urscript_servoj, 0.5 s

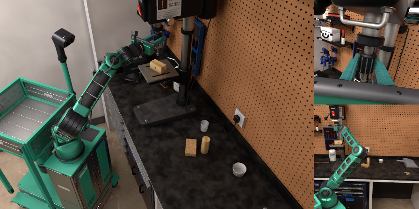R joints 38 44 128 99 23 11 -40, 660 413 564, 26 96 -8, 97 -26 0, 43. Camera 1186 -859 1329, -29 68 -68, 92 39 -1
servoj([0.6674, 0.7678, 2.2400, 1.7251, 0.4075, 0.1964, -0.6896])
rq_move(170)

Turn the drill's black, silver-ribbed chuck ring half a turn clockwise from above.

servoj([0.7634, 0.5542, 2.3260, 1.7878, 0.6737, -0.0290, -0.4308])
rq_move(190)
